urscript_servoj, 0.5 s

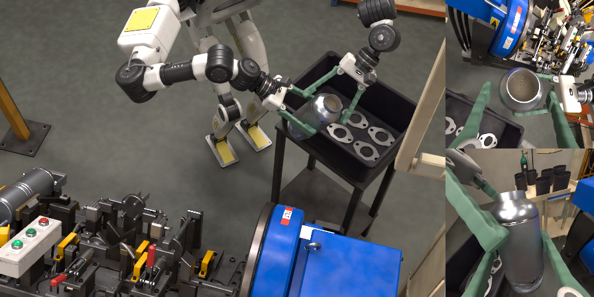R joints 117 46 -64 106 -54 -11 -76, 724 -137 1157, 62 61 -50, 67 -74 -6, 92. L joints 147 -5 -109 37 -48 57 -62, 737 -113 1203, 3 -69 -72, -71 -52 47, 124. Torso joints 383. Camera 1472 -812 2466, -50 24 -83, 48 88 -3
servoj([2.0469, 0.8054, -1.1117, 1.8577, -0.9420, -0.1952, -1.3280]) # right
rq_move(66) # right
servoj([2.5635, -0.0854, -1.8976, 0.6518, -0.8400, 0.9959, -1.0745]) # left
rq_move(0) # left
set_torso([0.383])

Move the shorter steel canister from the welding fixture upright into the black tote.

servoj([2.0508, 0.8073, -1.1094, 1.8628, -0.9452, -0.1945, -1.3226]) # right
rq_move(86) # right
servoj([2.5369, -0.0980, -1.8772, 0.6614, -0.8276, 0.9483, -1.0663]) # left
